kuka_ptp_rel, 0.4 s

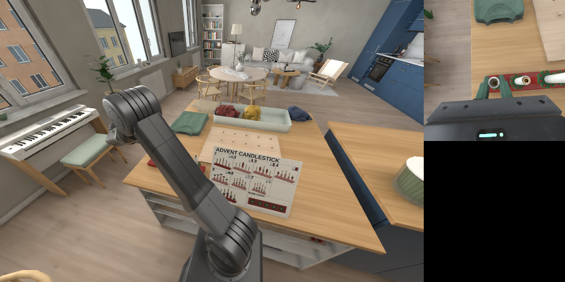R joints -69 53 68 -38 54 -89, 450 559 206, 53 0 -85, -1 -100 0, 21. Torso joints 544. Base. Head 15 40. Camera -87 25 755, 74 19 -64, 25 -97 0

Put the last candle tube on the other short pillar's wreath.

PTP_REL {A1 -0.03, A2 0.82, A3 0.26, A4 -0.50, A5 -0.84, A6 0.86}
GRIP(12.1)
